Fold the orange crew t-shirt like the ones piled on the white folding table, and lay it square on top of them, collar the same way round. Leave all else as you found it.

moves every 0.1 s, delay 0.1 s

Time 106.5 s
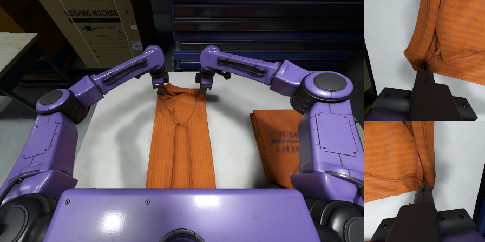C561 R525635365500599515501485599005e588565301 L471636367500599516500516401003e408582301 E500560

R500455462513500500500e531472479 L500454461513500500500e467479485
R500454460512500500500e528472478 L500454460512500500500e471478485
R500454460512500500500e524473478 L500454459512500500500e475477485
R499454461511500500500e520474478 L500455460511500500500e479477486
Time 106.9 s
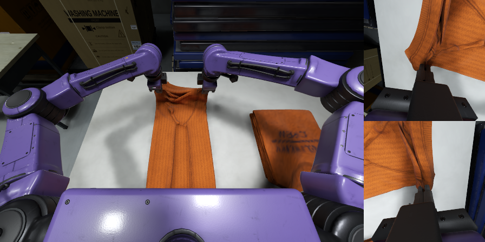C561 R525623355500596528501472596005e596559296 L471623357501596528500528404003e400577298 E500560

R499455461510500499500e517475479 L499455460511500501500e481476486
R499456461510500499500 L499456460510500501500e484476487
R500457460510500499500 L499457460510500501500
R500458461510500499500 L499458462510500500500
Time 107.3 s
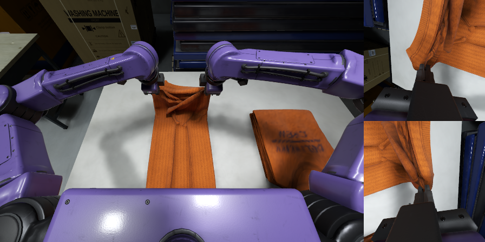C561 R525609343500592539500461592005e602551289 L471609344501592540500540408003e393570293 E500560

R500460462509500500500 L499459463509500500500
R499461465508500500500 L499461465507500500500
R499464468506500500500e505481481 L499463467506500501500e496475490
R499469472505500499500e503484485 L500469471
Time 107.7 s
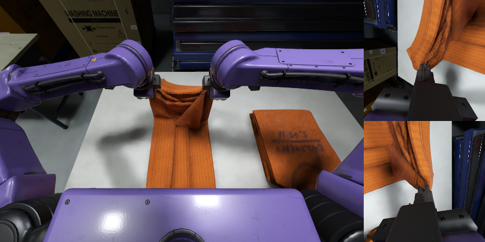C561 R524596331500587548500452587005e606543282 L471596332501587549500549413003e389561289 E500560

R500476475 L500476475503500500500
R500483480 L500483480502500500500
R500490484 L500490484
R500495489501500500500 L500494489
